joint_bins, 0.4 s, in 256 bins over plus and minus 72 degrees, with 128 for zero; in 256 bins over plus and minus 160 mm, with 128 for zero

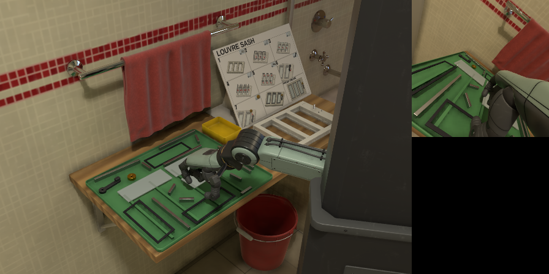R joints -75 -16 107 -18 -49 26, 220 396 41, 8 12 -99, 56 82 14, 35, tips 21 19 134, 21 93 136, 8 53 90, -14 48 80. Torso joints 760. Base. Camera -695 205 832, 82 15 -55, 18 -98 0

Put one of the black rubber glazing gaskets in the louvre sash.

127 129 123 125 131 130 76 128 128 128 128 128 128 128 128 128 128 128 128 128 128 128 128
